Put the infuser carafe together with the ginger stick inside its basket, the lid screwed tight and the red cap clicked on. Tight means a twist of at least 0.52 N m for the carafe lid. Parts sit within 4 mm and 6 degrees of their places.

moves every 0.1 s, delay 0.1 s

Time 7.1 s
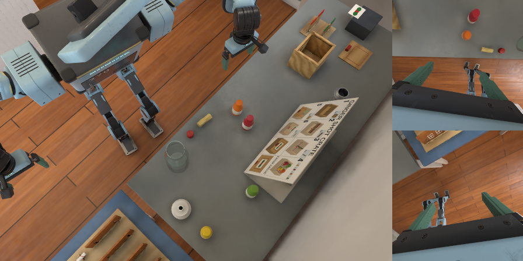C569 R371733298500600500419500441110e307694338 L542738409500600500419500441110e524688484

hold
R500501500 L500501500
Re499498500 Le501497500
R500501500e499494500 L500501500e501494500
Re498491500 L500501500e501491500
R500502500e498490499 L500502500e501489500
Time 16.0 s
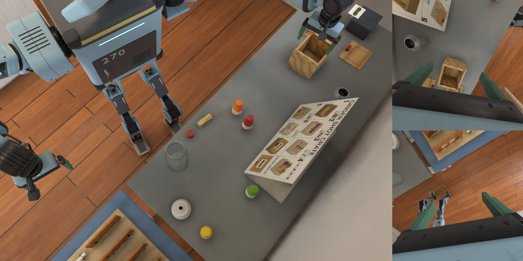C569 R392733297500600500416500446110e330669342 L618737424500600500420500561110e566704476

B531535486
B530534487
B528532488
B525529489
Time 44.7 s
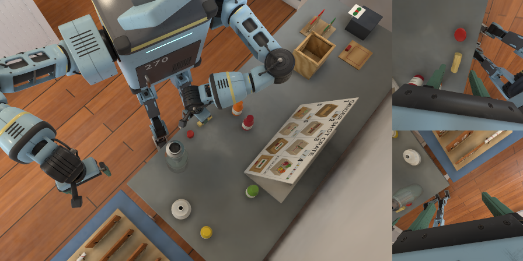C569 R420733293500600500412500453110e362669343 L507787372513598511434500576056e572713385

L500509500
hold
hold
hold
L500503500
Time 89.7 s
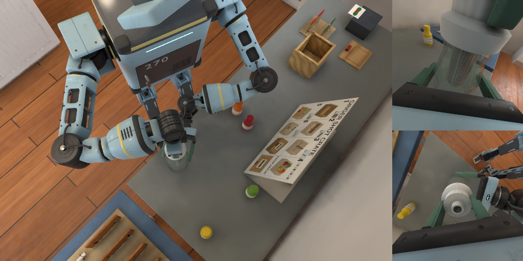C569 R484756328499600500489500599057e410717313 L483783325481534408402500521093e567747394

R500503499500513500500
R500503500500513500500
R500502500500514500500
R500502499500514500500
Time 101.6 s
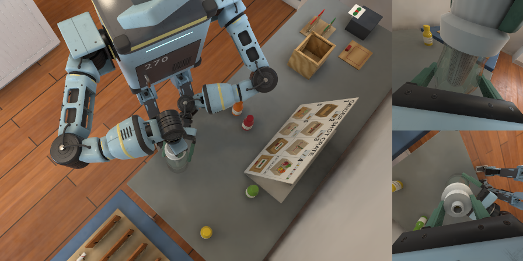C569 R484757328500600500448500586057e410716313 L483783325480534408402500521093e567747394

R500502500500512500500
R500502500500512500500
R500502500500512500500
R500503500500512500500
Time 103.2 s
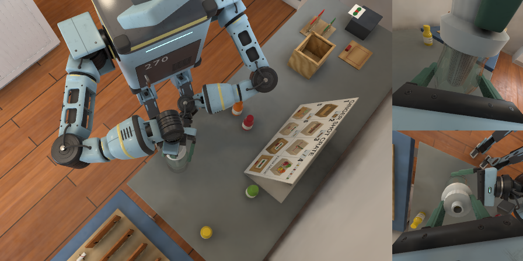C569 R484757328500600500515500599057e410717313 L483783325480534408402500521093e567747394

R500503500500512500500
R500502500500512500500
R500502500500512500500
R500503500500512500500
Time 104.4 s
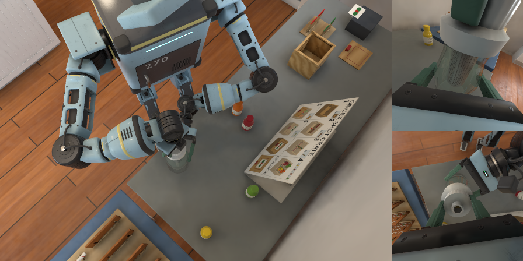C569 R484757328500600500563500578057e410718313 L483783325480534408402500521093e567747394

R500503500500512500500
R500503500500511500500
R500502500500511500500
R500502500500512500500
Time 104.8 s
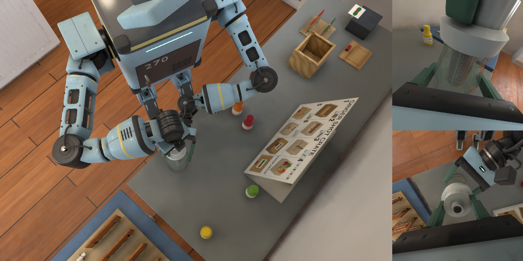C569 R484757328500600500575500566057e410718313 L483783325480534408402500521093e567747394

R500503500500512500500
R500503500500512500500
R500503500500512500500
R500502500500512500500
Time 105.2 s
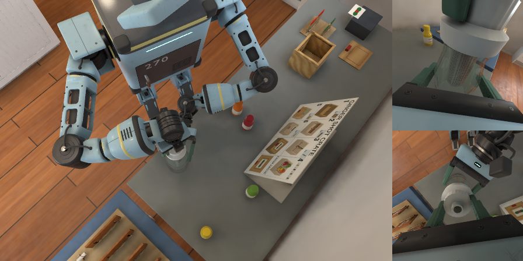C569 R484757328500600500585500552057e410719313 L483783325480534408402500521093e567747394

R500503500500512500500
R500503500500512500500
R500503500500512500500
R500502500500512500500
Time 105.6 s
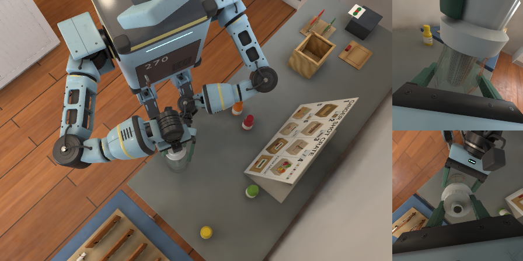C569 R484757328500600500593500536057e410719313 L483783325480534408402500521093e567747394

R500503500500512500500
R500503500500512500500
R500503500500512500500
R500502500500512500500
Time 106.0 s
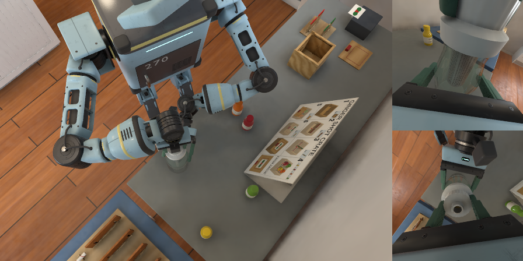C569 R484757328500600500598500520057e410719313 L483783325480534408402500521093e567747394

R500502500500512500500
R500503500500512500500
R500500500500499500500 L500500500500500500500
hold
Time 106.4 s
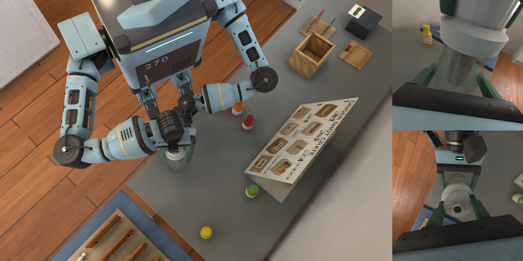C569 R484757328500600500600500506057e410720313 L483783325480534408402500521093e567747394

hold
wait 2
R500500500500500500500
R500501500500501500500e499493499
R500501500500502500500e498490499
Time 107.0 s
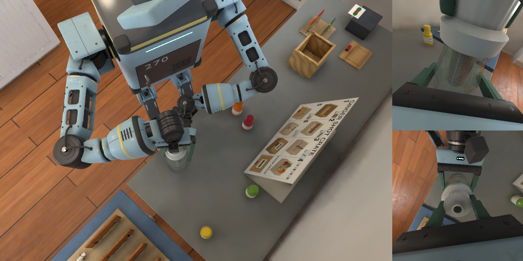C569 R484757328500600500600500509057e410720313 L483783325481534408402500520093e567747394

R500501500500502500500e498492499
hold
hold
R500501500500502500500
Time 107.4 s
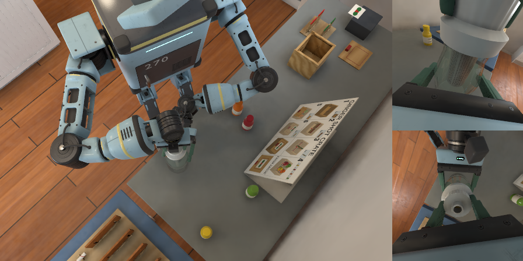C569 R484757328500600500600500508057e410716313 L483783326480534408402500521093e567747394

R500501500500503500500
R500501500500504500500
R500501500500504500500
hold
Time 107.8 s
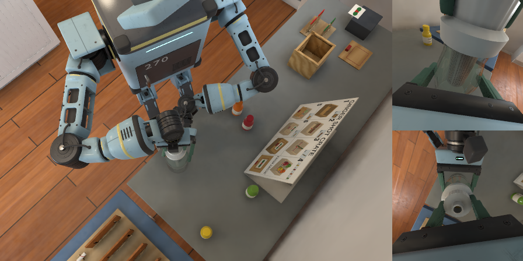C569 R484757328500600500600500505057e410716313 L483783326480534408402500522093e568747394

hold
R500500500500502500500
R500500500500503500500
R500500500500503500500
R500500500500503500500
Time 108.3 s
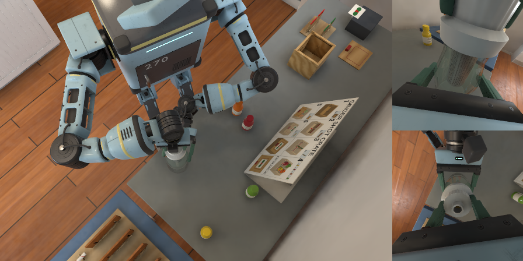C569 R484757328500600500600500504057e410716313 L483783326479534408402500522093e568747394

hold
hold
R500500500500502500500
R500500500500503500500
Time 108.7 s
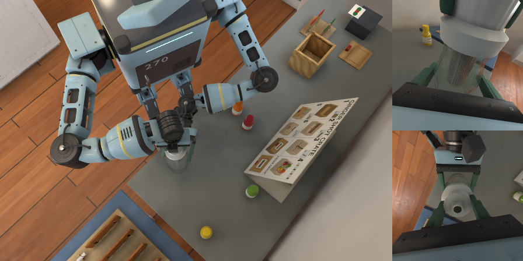C569 R484757328500600500600500503057e410716313 L483783326479534408402500522093e568747394

hold
R500500500500503500500
hold
hold
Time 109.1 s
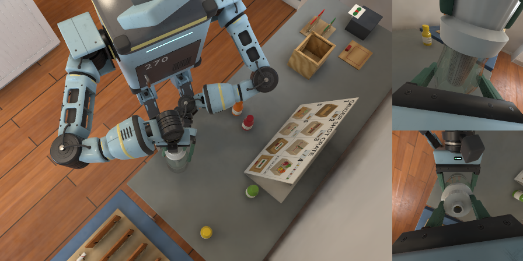C569 R484757328500600500600500501057e410716313 L483783326479534408402500522093e568747394

hold
R500500500500503500500
R500500500500504500500
hold
hold
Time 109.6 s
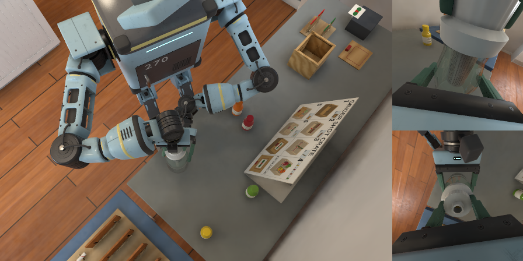C569 R484757328500600500600500499057e410716313 L483783326479534408402500522093e568747394

R500500500500503500500
hold
R500500500500503500500
R500500500500503500500
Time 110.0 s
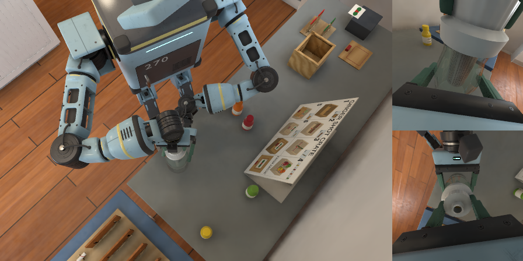C569 R484757328500600500600500498057e410716313 L483783326479534408403500522093e568747394

R500500500500503500500
hold
hold
R500500500500503500500
hold
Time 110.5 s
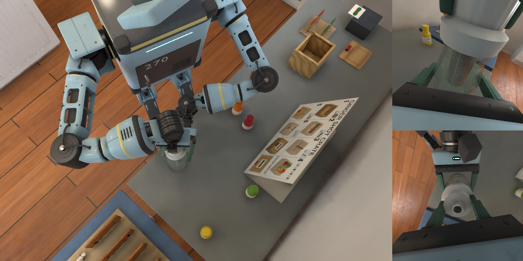C569 R484757328500600500600500497057e410716313 L483783326479534408403500522093e568747394

R500500499500503500500
R500501499500503500500
R500501500500503500500
hold
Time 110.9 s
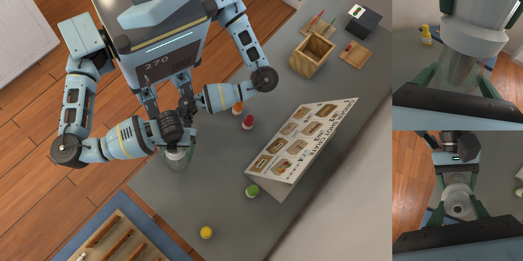C569 R484757328500600500600500495057e410716313 L483783326479534409403500522093e568747394

hold
R500501500500503500500
hold
R500501499500504500500
hold
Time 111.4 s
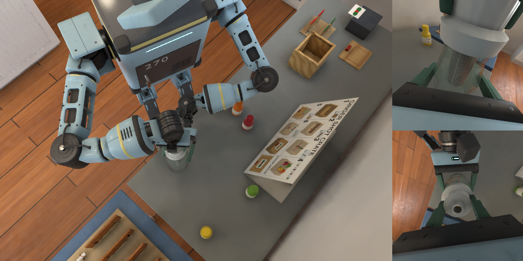C569 R484757328500600500600500494057e410717313 L483783326479534409403500523093e568747394

hold
R500501500500503500500
R500501500500504500500
R500501500500504500500
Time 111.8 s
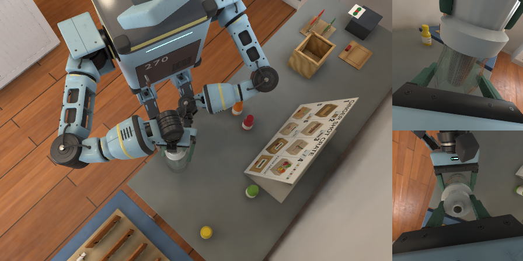C569 R484757328500600500600500492057e410717313 L483783326479534409403500523093e568747394

hold
R500500500500503500500
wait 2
R500500500500503500500
R500500500500504500500
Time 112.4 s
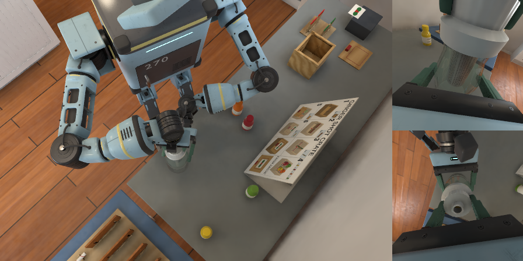C569 R484757328500600500600500491057e410717313 L483783326479534409403500523093e568747394

R500500500500504500500
R500500500500504500500
hold
hold
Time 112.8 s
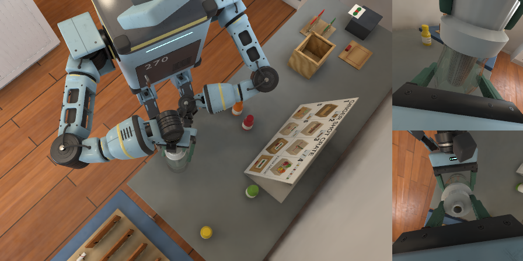C569 R484757328500600500599500489057e410717313 L483783326478534409403500523093e568746394

R500500500500503500518
hold
R500500500500502500500
hold
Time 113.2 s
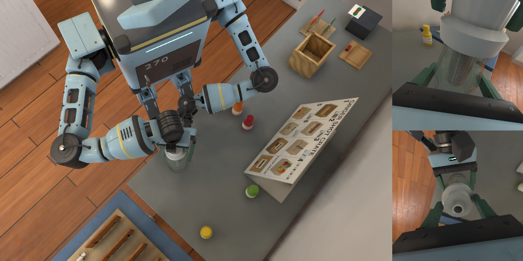C569 R484757328500600500599500487075e410717313 L483783325480534408402500521093e568747394

R501497500500501500505
R500491500e500491499
R500483500500500500508e500483499
R500476500e500475499
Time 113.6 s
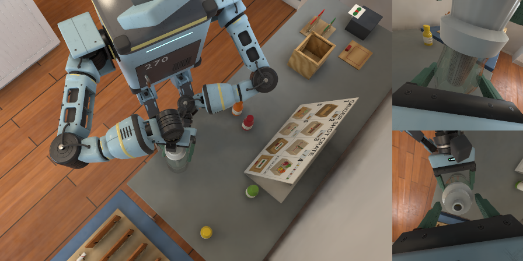C569 R484755328500600500599500486086e410715313 L483783325480534408402500521093e567747394

R497473497500498500508e496473500
R490475492500495500500e490480501
R483480486500492500500
R478489481500490500500
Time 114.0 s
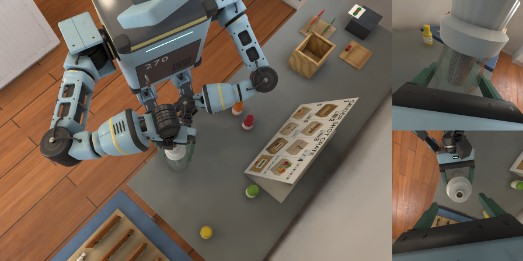C569 R481744326500600500600500492096e408705313 L483783325480534408402500521093e567747394

R475495479500488500504
R474497479500487500500
R474497478500487500500
R474498479500487500500
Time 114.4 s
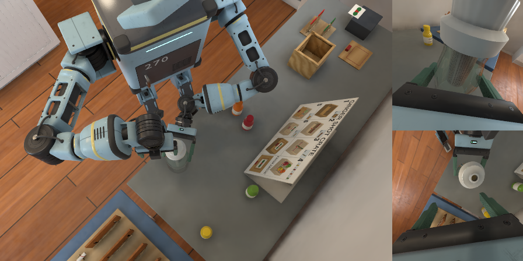C569 R470741317500600500599500510100e397705314 L483783325480534408402500521093e567747394

R474497479500487500504
R474496478500487501500
R475496478500487501500
R475497478500487500500
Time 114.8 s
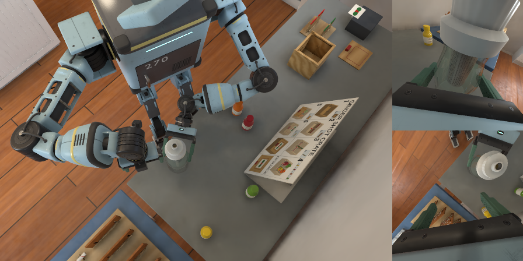C569 R459740307500600501596500530104e386705317 L483783325480534408402500521093e567747394

R475497479500487500504
R474497479500487500500
R475496479500488500500
R477496481499489500500
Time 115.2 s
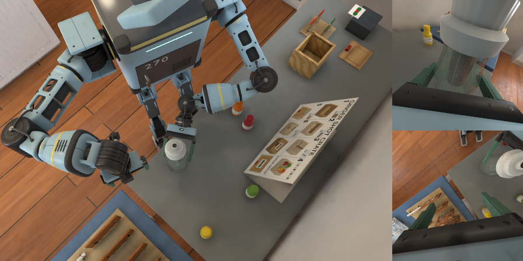C569 R448738298500600501588499548108e378706320 L483783325480534408402500521093e567747394

R481497484499490500500
R485498487500492500500
R490499491500495500500
hold
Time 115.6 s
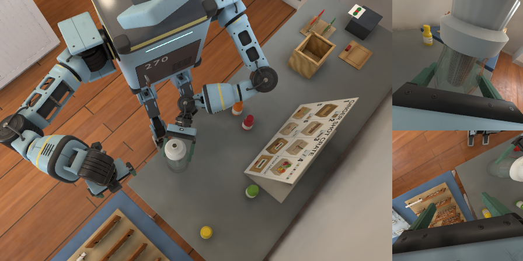C569 R440737291500600501580499559108e374706323 L483783325480534408402500521093e567747394

hold
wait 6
L500500500500500500517
hold
hold
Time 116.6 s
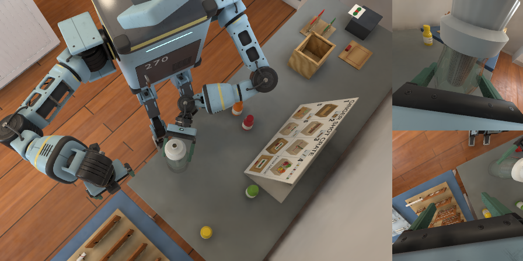C569 R439737291500600500580500560108e373706323 L483783325480534408402500521093e567747394

hold
hold
hold
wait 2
L501500506502500499500
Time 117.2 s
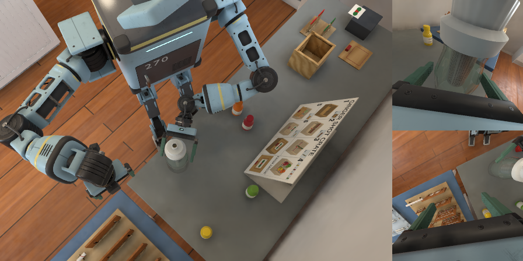C569 R439737291500600500580500560108e373706323 L483783325480534408402500521110e567747394

L503500512504500499500
L505499518506500499500
L506499523509499498500
L507499525512499497500e508489499
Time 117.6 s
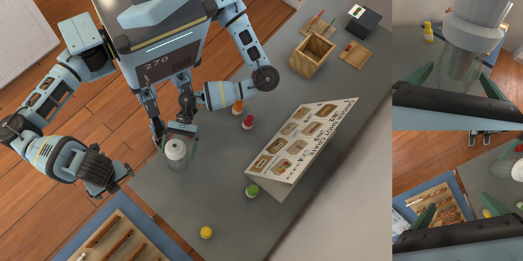C569 R439737291500600500580500560108e373706323 L484783330481540410402500521110e569746395

L507500525514500497492e508485497
Re500496500 L507502520515501496500
L506503514515502496491
L505503511515502496494
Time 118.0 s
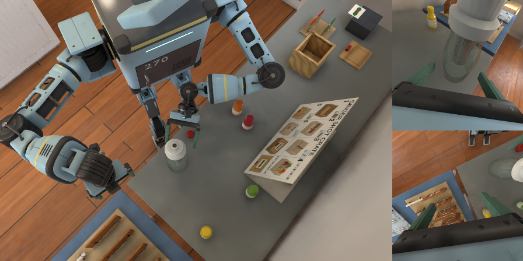C569 R439737291500600500580500560108e373705323 L487783341483557420402500521102e573741394

L505503510516502496491
L505503511516502495500
L505502511515502495494
L505503511515502496500
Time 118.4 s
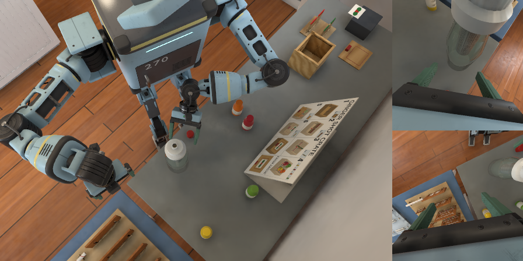C569 R439737291500600500580500560108e373705323 L490784345485575436403502524091e574734392

L506502511516502496494e500484494
L506502511516502496500e499483494
L505502512516501496494
L505501512516501496500
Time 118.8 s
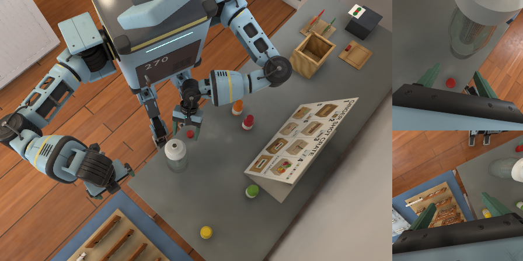C569 R439737291500600500580500560108e373705323 L492785350489589455404502528079e574727389

L506502512516502496494
L506506511515502496500
L505511511515502496494
L504516510514501495500
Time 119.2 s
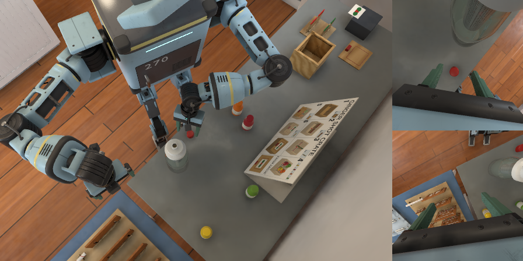C569 R439737291500600500580500560108e373705323 L494787356493597477405501530067e573724388

L503520508513501495497
L503518506511501497500
L503513504507501498500
L502507503504500499500
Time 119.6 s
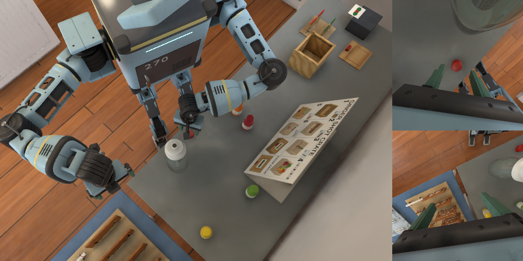C569 R439737291500600500580500560108e373705323 L496794359499600497405500532058e569727386

hold
hold
hold
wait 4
L500502499
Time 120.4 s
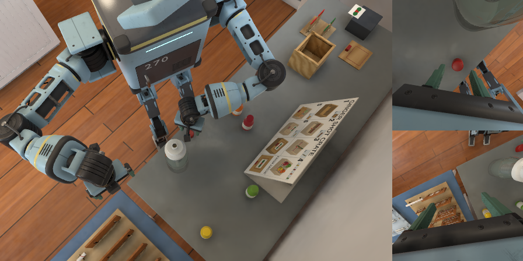C569 R439737291500600500580500560108e373705323 L496796360500600500405500532058e568728386

L500505499500500499496
L500508500
L500510500500500500494
L500511500
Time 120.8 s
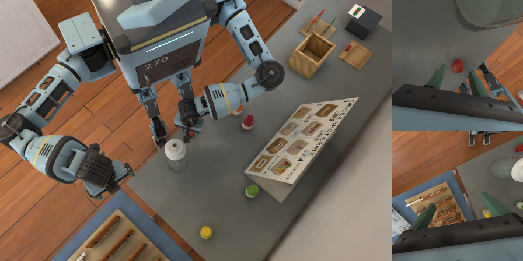C569 R439737291500600500580500560108e373705323 L496798360501600500405501532052e568729386

L500512500500501500497e499503500
L500512500
L500510500
L500509501
